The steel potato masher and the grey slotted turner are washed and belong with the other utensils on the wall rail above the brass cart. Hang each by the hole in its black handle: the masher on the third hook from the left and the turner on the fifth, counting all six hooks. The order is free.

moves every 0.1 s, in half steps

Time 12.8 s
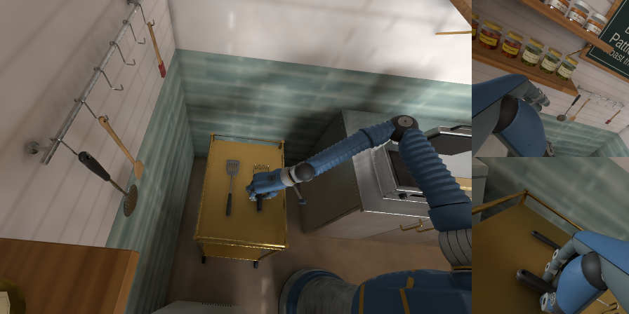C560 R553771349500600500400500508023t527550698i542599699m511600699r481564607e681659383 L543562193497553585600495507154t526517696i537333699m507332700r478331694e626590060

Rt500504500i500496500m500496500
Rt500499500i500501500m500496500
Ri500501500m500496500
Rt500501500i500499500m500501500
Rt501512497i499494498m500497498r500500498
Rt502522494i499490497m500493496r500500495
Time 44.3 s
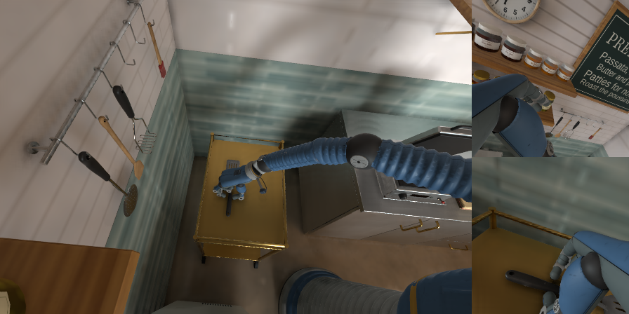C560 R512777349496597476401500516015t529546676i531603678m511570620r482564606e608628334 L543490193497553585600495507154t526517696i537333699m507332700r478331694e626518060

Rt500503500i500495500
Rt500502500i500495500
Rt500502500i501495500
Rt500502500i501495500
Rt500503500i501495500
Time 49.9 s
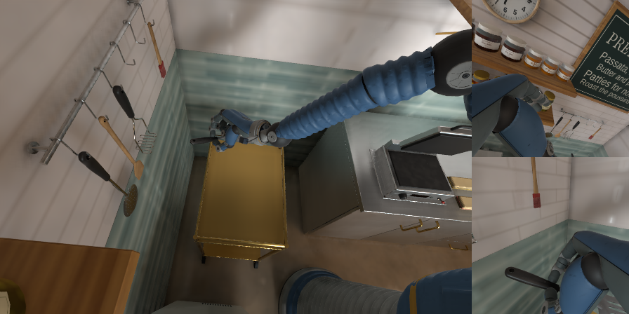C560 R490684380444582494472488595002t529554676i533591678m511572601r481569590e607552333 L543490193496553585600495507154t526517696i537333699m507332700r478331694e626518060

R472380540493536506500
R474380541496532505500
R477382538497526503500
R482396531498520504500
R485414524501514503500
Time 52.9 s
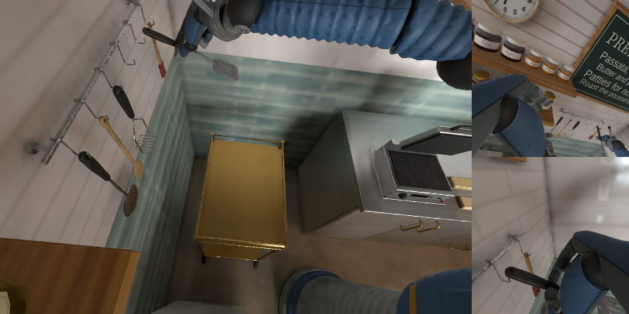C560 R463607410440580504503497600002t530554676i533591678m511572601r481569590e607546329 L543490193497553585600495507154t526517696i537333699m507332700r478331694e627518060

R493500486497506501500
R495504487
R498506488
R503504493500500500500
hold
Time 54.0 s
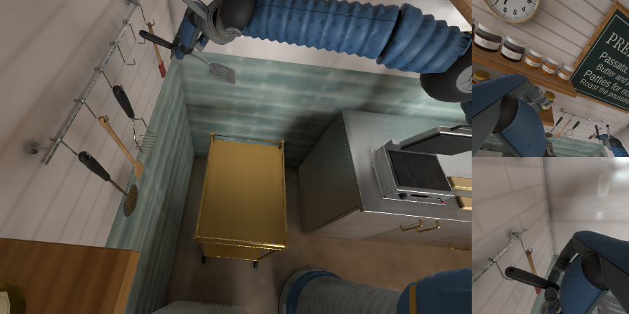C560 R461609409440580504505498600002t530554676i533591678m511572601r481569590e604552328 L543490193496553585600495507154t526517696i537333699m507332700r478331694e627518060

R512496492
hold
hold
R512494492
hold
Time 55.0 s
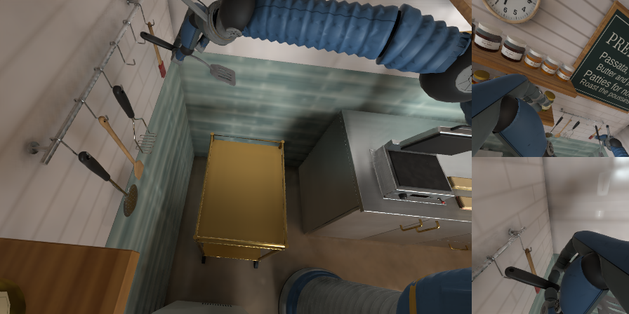C560 R461611409441580503505500600002t530554676i533591678m511572601r481569590e604552328 L543490193496553585600495507154t526517696i537333699m507332700r478331694e627518060

R505508493
R505508493502500501500
R505506493
R506508492
R508506492
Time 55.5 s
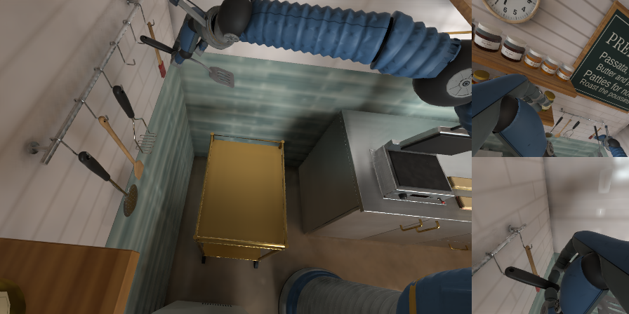C560 R460614409441580504505499600002t530554676i533591678m511572601r481569590e603554328 L543490193496553585600495507154t526517696i537333699m507332700r478331694e627518060

R508506492
hold
hold
hold
R510494491
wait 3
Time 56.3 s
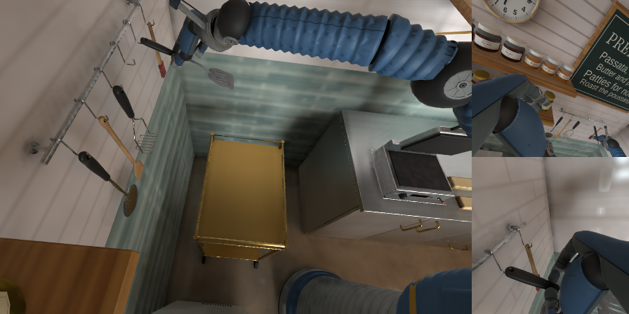C560 R460615409440580504505499600002t530554676i533591678m511572601r481569590e602555328 L543490193497553585600495507154t526517696i537333699m507332700r478331694e627518060

Re482546501
hold
Re485550509
hold
R511496494500500500500e487552505
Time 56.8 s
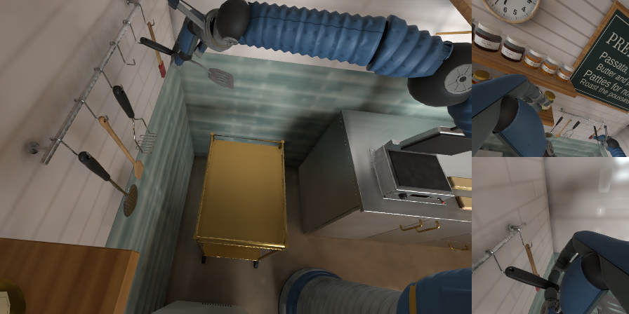C560 R460615410441581504506499600002t530554676i533591678m511572601r481569590e603557331 L543490193497553585600495507154t526517696i537333699m507332700r478331694e627518060

Re487550501
Re486552503
hold
R510496491e485546495
Re483546495
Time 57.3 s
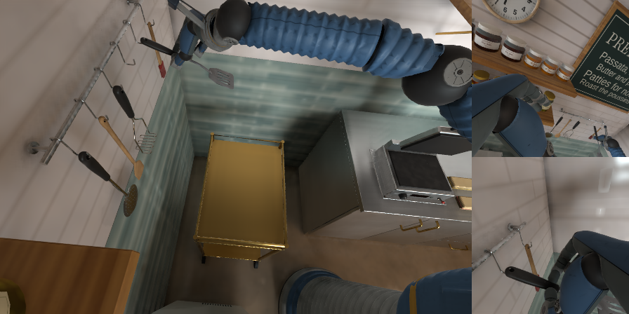C560 R460615410441581504505499600002t530554676i533591678m511572601r481569590e605561334 L543490193497553585600495507154t526517696i537333699m507332700r478331694e627518060

hold
Re481546489
hold
Re480546487
hold
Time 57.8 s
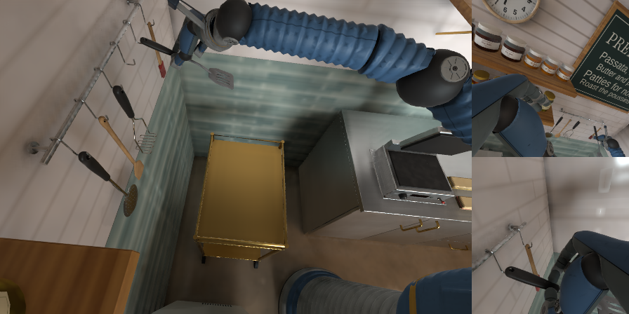C560 R460615409441581504505499600002t530554676i533591678m511572601r481569590e606565337 L543490193497553585600495507154t526517696i537333699m507332700r478331694e627518060

hold
hold
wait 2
R510492491
hold
R508496491500502504500
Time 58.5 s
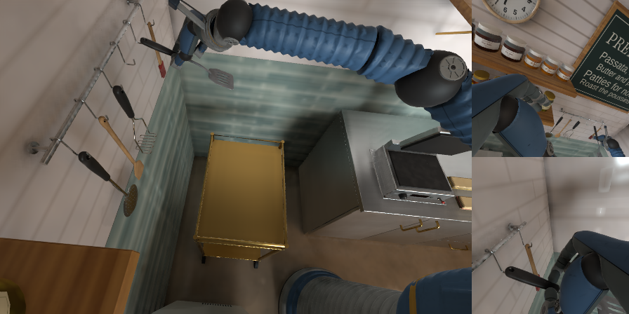C560 R460615409441580504505499600002t530554676i533591678m511572601r481569590e606566338 L543490193497553585600495507154t526517696i537333699m507332700r478331694e627518060

R507502488499506508500
R506506487497508512500
R505508485497508512500
R504508486497508512500
R503508484494508513500
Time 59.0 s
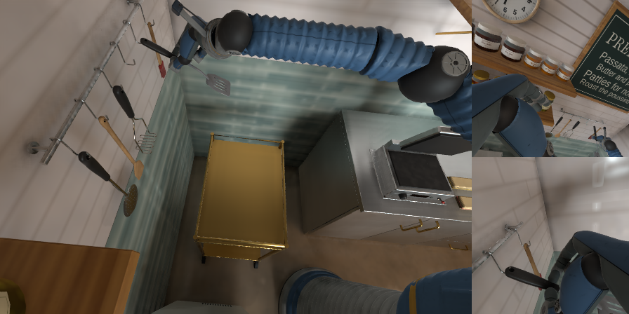C560 R459617408435576506511501599002t530554676i533591678m511572601r481569590e609565341 L543490193497553585600495507154t526517696i537333699m507332700r478331694e627518060

R502508486494508513500
R501508487496506514500
R499508491498504514500
R499508493498504514500
R499508493497502516500
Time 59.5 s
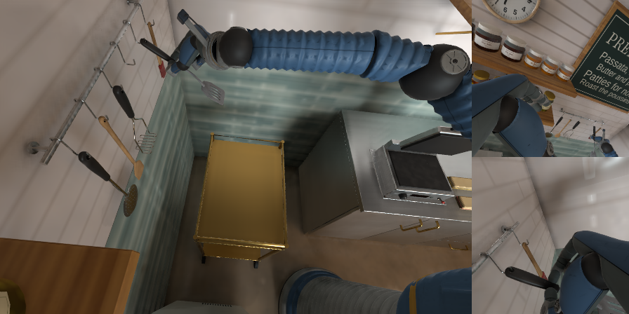C560 R457619407427568508515505599002t530554676i533591678m511572601r481569590e610566344 L543490193497553585600495507154t526517696i537333699m507332700r478331694e627518060

R497508492499502517500
R498510495501500518500
R496510494501500518500
R495510496501500518500
R493510495500500520500
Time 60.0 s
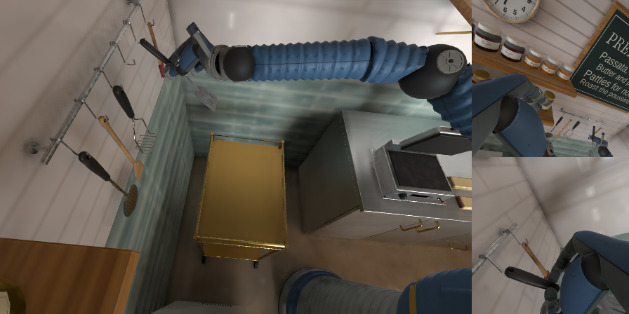C560 R454622406418557508515507599002t530554676i533591678m511572601r481569590e613568347 L543490193497553585600495507154t526517696i537333699m507332700r478331694e627518060

R491510496501500522500
R491510496501500522500
R489512495501500522500
R489512495501500522500
R489510495501500522500
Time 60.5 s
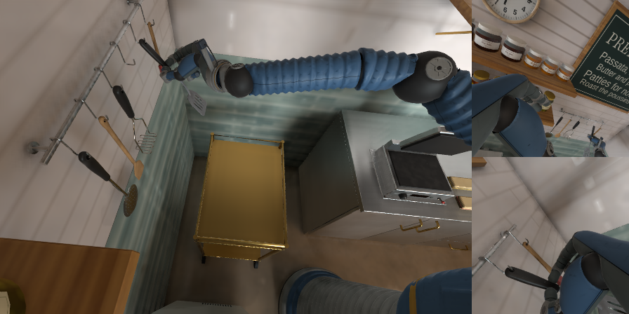C560 R450625407410543509514509599002t530554676i533591678m511572601r481569590e612573347 L543490193496553585600495507154t526517696i537333699m507332700r478331694e627518060

R489510495503500523500
R488508497503500523500
R488508497502500525500
R488506497500500524500
R488506497500500524500
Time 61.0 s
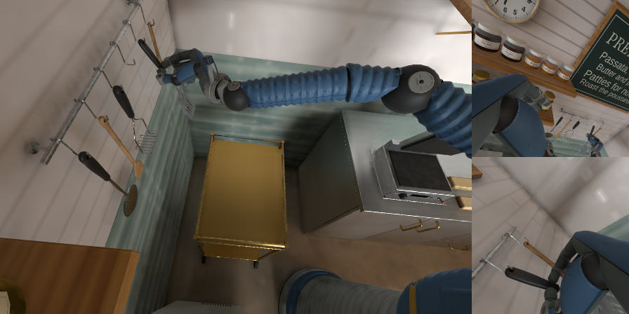C560 R445627407404526509512510599002t530554676i533591678m511572601r481569590e610580346 L543490193496553585600495507154t526517696i537333699m507332700r478331694e627518060

R486506498503500523500
R487506499503502523500
R486504498503502523500
R488504497501502522500
R493502497503502519500
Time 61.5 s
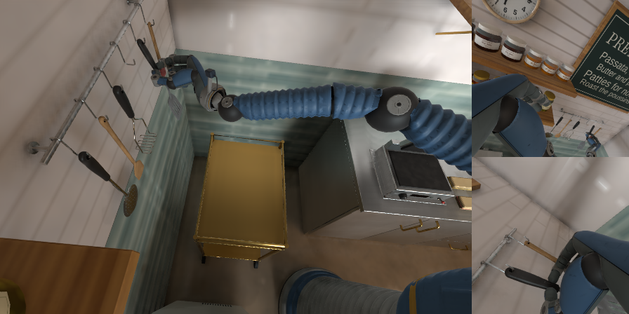C560 R440628407401508509510511599002t530554676i533591678m511572601r481569590e604592340 L543490193496553584600495507154t526517696i537333699m507332700r478331694e627518060

R500502496503502514500
R504496495501502509500
R509494495
hold
hold
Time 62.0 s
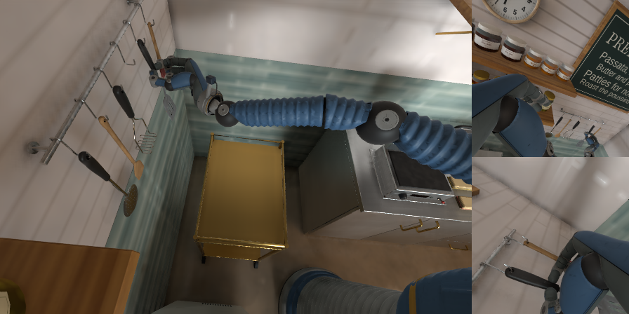C560 R438629408400501510510511599002t530554676i533591678m511572601r481569590e601597335 L543490193497553585600495507154t526517696i537333699m507332700r478331694e627518060

R511494494502502501500
hold
R509494493
Rt504515495i503486493
Rt502507498i501493497
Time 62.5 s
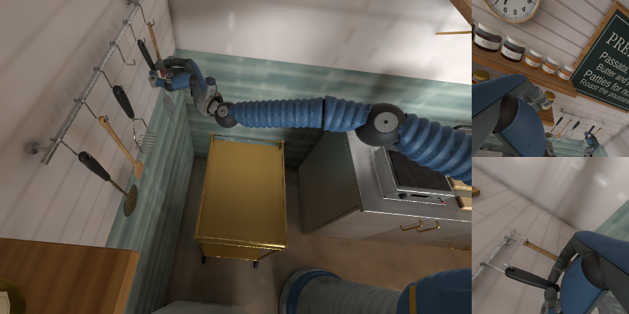C560 R438629408401501510510511599002t530554676i533592678m511572601r481569590e601598335 L543490193497553585600495507154t526517696i537333699m507332700r478331694e627518060

Rt500499500i499500500
Rt499498500i499502500
Rt500498499i500503499
Rt500497499i500503499
Rt501491501i499511500m500499506r500498505
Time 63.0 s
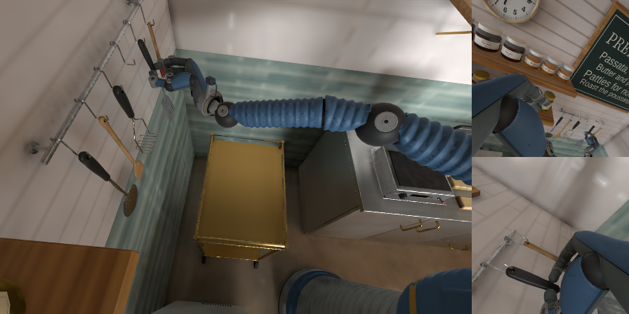C560 R438628408401501510510511599008t530550676i533595678m511572601r481569590e601598335 L543490193496553585600495507154t526517696i537333699m507332700r478331694e627518060

Rt500487501i498517500m500498511r500498508
Rt500491500i498513500m500498512r500498508
Rm500500509r500499509
Rt500499500m500500507r500498508
hold
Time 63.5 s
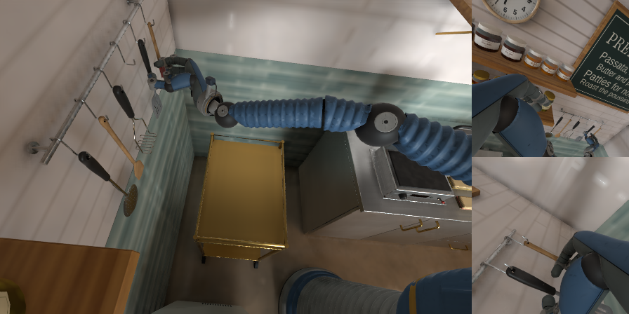C560 R438629408401501510510511599026t530538676i530611678m511570617r482565604e601598335 L543490193497553585600495507154t526517696i537333699m507332700r478331694e627518060

Rt500501500
R522494494r500500501
R538494492
R557494494m499500501
R571494492e550476561
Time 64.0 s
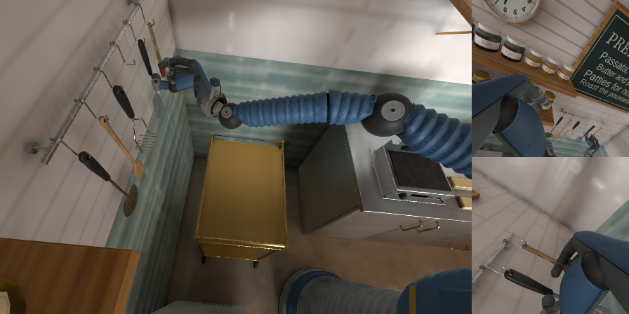C560 R443629407401501512512510599026t530539676i530611678m511570619r481564606e606593341 L543490193497553585600495507154t526517696i537333699m507332700r478331694e627518060

R582494492
R594494490
R603494488
R601496489
R588494488
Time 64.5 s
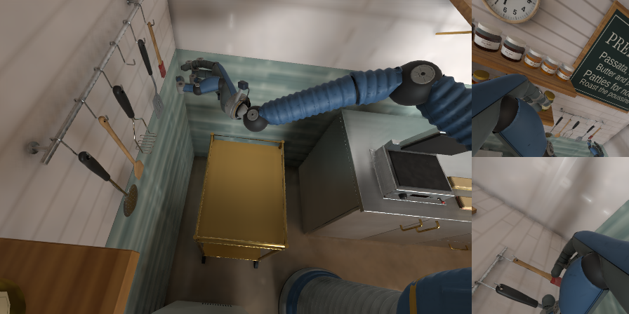C560 R464629406401502512513511599025t530539676i530611678m510570620r481564606e624584360 L543490193497553585600495507154t526517696i537333699m507332700r478331694e627518060

R567494492
R547496492
R528496495
R513496495
hold
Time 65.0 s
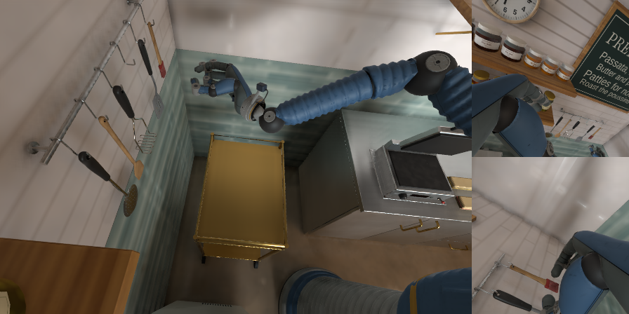C560 R473629404401502511511510599025t530539676i530611678m510570620r481564606e633583366 L543490193497553585600495507154t526517696i537333699m507332700r478331694e626518060

hold
hold
hold
hold
R503494497
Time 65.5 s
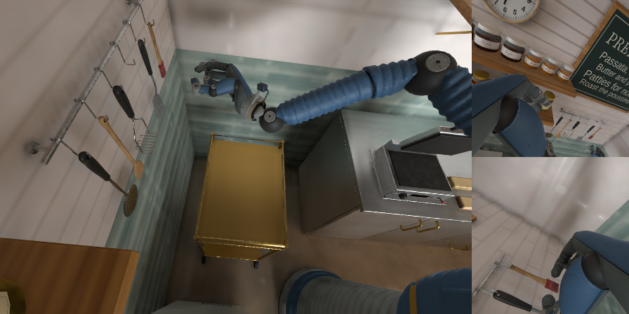C560 R474629405401501511511511599025t530539676i530611678m510570620r481564606e634583366 L543490193497553585600495507154t526517696i537333699m507332700r478331694e626518060

R501494498
R498494499
hold
hold
hold
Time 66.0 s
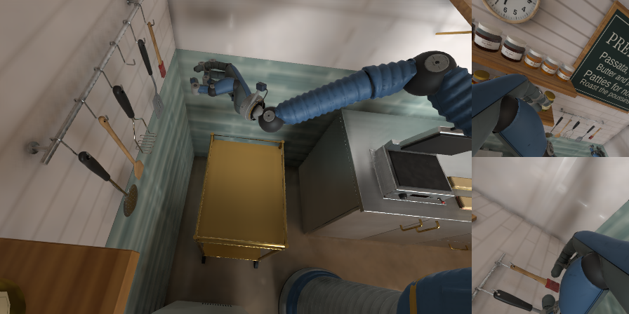C560 R473629405401501510510511599025t530539676i530611678m510570620r481564606e633583366 L543490193496553585600495507154t526517696i537333699m507332700r478331694e626518060

hold
hold
hold
hold
hold
hold
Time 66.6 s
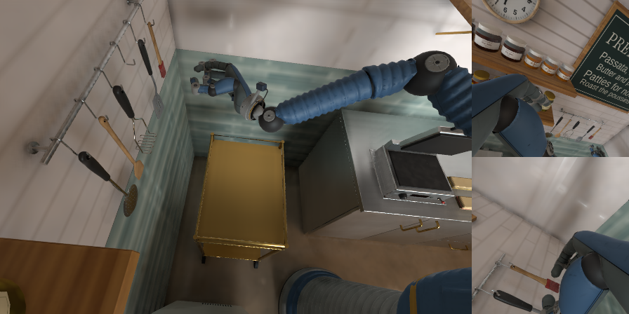C560 R473628405401501510510511599025t530539676i530611678m510570620r481564606e633583366 L543490193496553585600495507154t526517696i537333699m507332700r478331694e626518060

hold
hold
hold
hold
hold
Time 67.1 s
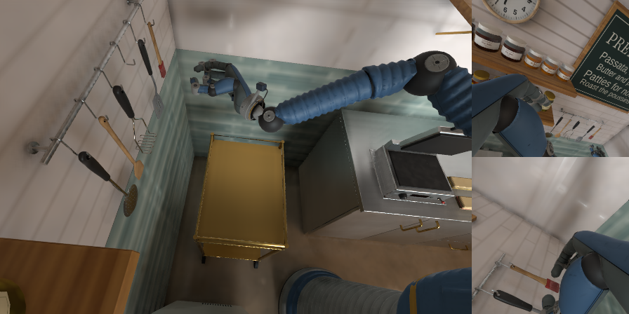C560 R473628405401501510510511599025t530539676i530611678m510570620r481564606e633583366 L543490193497553585600495507154t526517696i537333699m507332700r478331694e626518060

done
